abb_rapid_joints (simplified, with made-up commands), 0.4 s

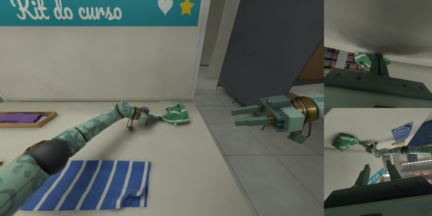R joints 99 81 -71 111 -52 61 -73, 529 -244 1001, 29 88 -37, -95 31 -1, 47. L joints 89 17 -69 49 -83 53 -70, 763 32 815, 36 -77 -53, 91 42 0, 2. Torso joints 158. Base. Head 0 32. Camera 244 0 1211, 85 0 -52, 0 -100 0
T_ROB_R: MoveAbsJ [98.8,80.6,-71.2,111.0,-52.3,60.5,-73.4], v10, fine, tool0;
T_ROB_R: g_MoveTo 46.9;
T_ROB_L: MoveAbsJ [88.9,17.1,-69.4,49.0,-83.0,53.4,-69.7], v10, fine, tool0;
T_ROB_L: g_MoveTo 1.9;
Set_torso [158.1];
Set_base [0.0,0.0,0.0];
Set_head [0.0,31.6];

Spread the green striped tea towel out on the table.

T_ROB_L: MoveAbsJ [90.4,18.3,-70.4,51.9,-84.2,53.4,-64.5], v40, fine, tool0;
T_ROB_L: g_MoveTo 0.3;
Set_base [0.0,-0.2,0.0];
